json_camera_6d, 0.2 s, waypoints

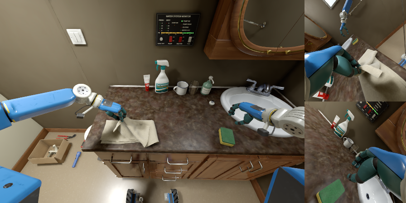R 402 80 563, -5 53 85, -19 -84 51, 33, tips 15 23 124, 21 70 126, 4 71 125. L -165 94 614, 26 68 69, -97 15 21, 0, tips 14 -37 125, 21 -51 126, 2 -49 125. Base. Head 0 46. Camera 1452, 0 -70 -72
{"right": {"position": [0.402, 0.080, 0.563], "rotation": [-0.980, 0.142, -0.142, -0.195, -0.836, 0.513], "gripper": 0.033, "thumb": [0.015, 0.023, 0.124], "index": [0.021, 0.070, 0.126], "middle": [0.004, 0.071, 0.125]}, "left": {"position": [-0.165, 0.094, 0.614], "rotation": [-0.041, 0.718, -0.695, -0.966, 0.150, 0.211], "gripper": 0.000, "thumb": [0.014, -0.037, 0.125], "index": [0.021, -0.051, 0.126], "middle": [0.002, -0.049, 0.125]}, "base": [0.000, 0.000, 0.000], "head": [0.000, 0.798]}

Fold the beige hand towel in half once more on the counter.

{"right": {"position": [0.402, 0.080, 0.563], "rotation": [-0.980, 0.141, -0.141, -0.194, -0.836, 0.514], "gripper": 0.033, "thumb": [0.015, 0.022, 0.125], "index": [0.021, 0.071, 0.126], "middle": [0.004, 0.071, 0.125]}, "left": {"position": [-0.207, 0.113, 0.637], "rotation": [-0.040, 0.718, -0.695, -0.956, 0.173, 0.235], "gripper": 0.000, "thumb": [0.019, -0.072, 0.108], "index": [0.018, -0.026, 0.113], "middle": [0.005, -0.038, 0.119]}, "base": [0.000, 0.000, 0.000], "head": [0.001, 0.798]}
